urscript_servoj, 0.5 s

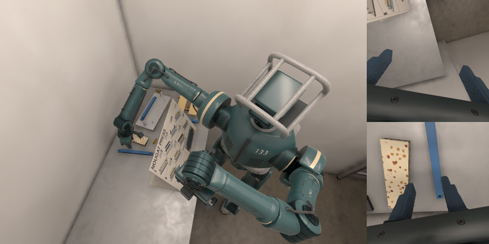R joints -25 117 -8 98 112 -53 56, 375 -513 99, 0 -3 -100, 77 64 -2, 42. L joints 122 2 -77 64 -65 115 -109, 415 -28 455, 0 0 -100, 0 100 0, 110. Torso joints 446. Base. Camera 549 47 1073, -41 -37 -83, -67 74 0
servoj([-0.4451, 2.0491, -0.1471, 1.7123, 1.9581, -0.9316, 0.9707]) # right
rq_move(157) # right
servoj([2.1267, 0.0344, -1.3405, 1.1129, -1.1392, 2.0074, -1.8997]) # left
rq_move(0) # left
set_torso([0.446])
set_base([0.000, 0.000, 0.0000])

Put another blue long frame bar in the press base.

servoj([-0.5206, 2.0503, -0.0882, 1.7173, 1.9766, -0.9061, 1.0550]) # right
